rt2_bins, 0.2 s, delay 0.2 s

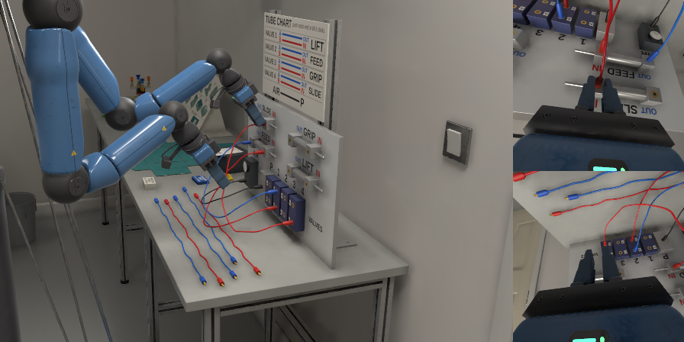R 475 -79 214, 57 0 -82, 0 100 0, 18. L 669 176 308, 57 0 -82, 0 100 0, 18. Base. Camera 30 -1515 734, 33 89 -31, 94 -35 2

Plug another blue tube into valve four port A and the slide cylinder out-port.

0 128 128 128 128 128 128 205 121 128 137 128 128 128 186 128 128 128
